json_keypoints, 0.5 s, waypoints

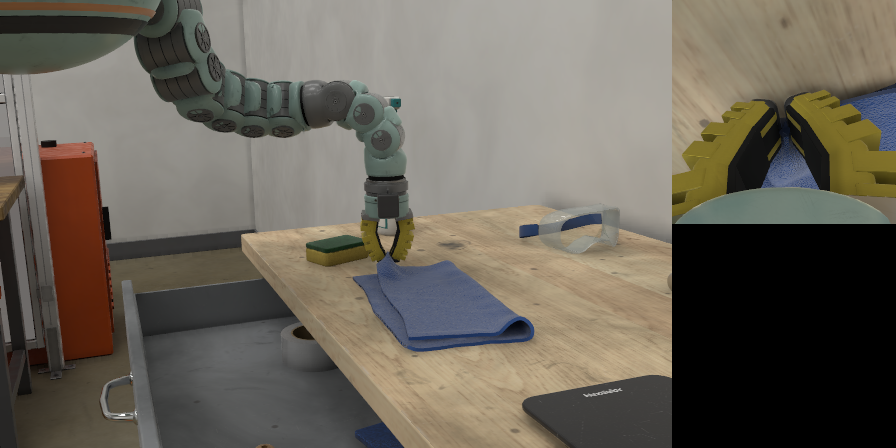R 454 -248 934, 0 0 -100, 45 -89 0, 4. Camera -608 -718 1233, 86 46 -21, 46 -89 -3
{"arm": {"points": [454.1, -247.2, 1054.0, 448.7, -236.9, 934.0, 459.6, -258.4, 934.1]}}

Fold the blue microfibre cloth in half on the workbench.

{"arm": {"points": [436.4, -259.2, 1085.2, 428.1, -249.3, 965.2, 443.0, -270.6, 965.2]}}
